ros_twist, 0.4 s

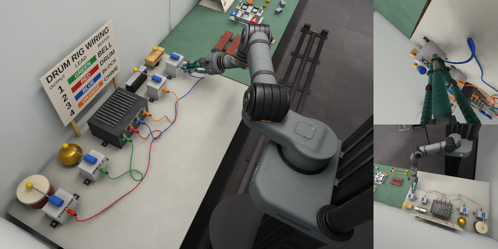R 629 -391 58, 83 1 -56, -56 0 -83, 17. Base. Camera 223 520 980, 22 -53 -82, -89 -46 7

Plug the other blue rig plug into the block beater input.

twist: {linear: {x: 0.028, y: 0.003, z: 0.001}, angular: {x: 0.00, y: 0.00, z: 0.00}}
gripper: {position: 0.000}
cmd_vel: {linear: {x: 0.000, y: 0.000}, angular: {z: 0.000}}
